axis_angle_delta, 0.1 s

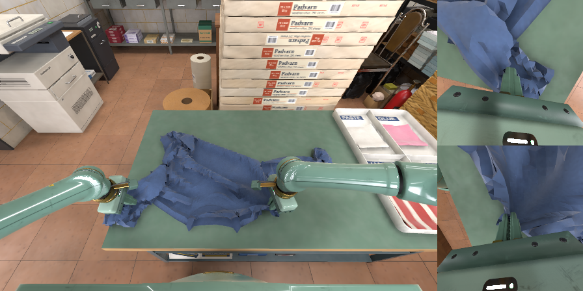R 355 -187 857, -1 5 -100, 98 17 0, 4. L 371 311 847, 16 -17 -97, -99 2 -17, 0. Base. Head 0 50. Camera 114 1 1469, 64 0 -77, 0 -100 0

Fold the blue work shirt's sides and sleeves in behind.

right position: 0.0 0.0 0.0; gripper: 0.2
left position: 0.0 -0.7 2.5; rotation: 0.33 0.34 -0.88 2.3
base: 0.0 0.0 0.0
head: 0.1 -0.1
